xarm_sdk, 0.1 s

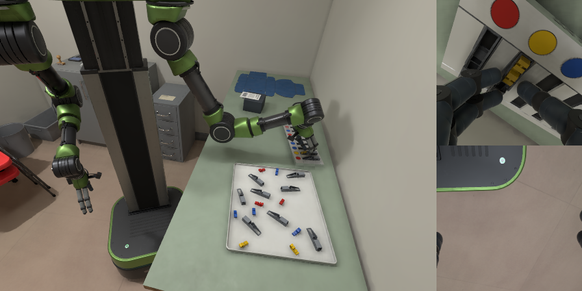R 116 -214 652, 15 3 -99, 98 9 15, 126, tips 0 -75 146, 12 74 147, -12 74 147. L 251 761 860, 16 38 -91, -96 -15 -23, 13, tips 0 16 146, 12 -16 147, -12 -13 146. Base. Camera 883 139 1476, -75 24 -62, 28 96 3
right.set_servo_cartesian([116.2, -214.0, 652.4, 171.4, -1.1, 95.3])
right.set_gripper_position(850)
right.move_thumb(0.0, -75.0, 145.5)
right.move_index(11.5, 73.8, 146.7)
right.move_middle(-11.5, 73.8, 146.7)
left.set_servo_cartesian([251.4, 761.3, 860.1, -165.7, 19.9, -76.3])
left.set_gripper_position(91)
left.move_thumb(0.0, 16.3, 145.8)
left.move_index(11.5, -15.5, 146.8)
left.move_middle(-11.5, -13.1, 146.0)
base.move(0.0, 0.0, 0.0)

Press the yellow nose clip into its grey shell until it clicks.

right.set_servo_cartesian([116.2, -214.1, 652.3, 171.4, -1.1, 95.3])
right.move_thumb(0.0, -74.8, 145.6)
right.move_index(11.5, 73.6, 146.8)
right.move_middle(-11.5, 73.6, 146.8)
left.set_servo_cartesian([250.1, 758.6, 869.1, -169.1, 19.5, -83.6])
left.set_gripper_position(95)
left.move_thumb(0.0, 16.4, 145.8)
left.move_index(11.5, -15.3, 146.9)
left.move_middle(-11.5, -15.1, 146.4)
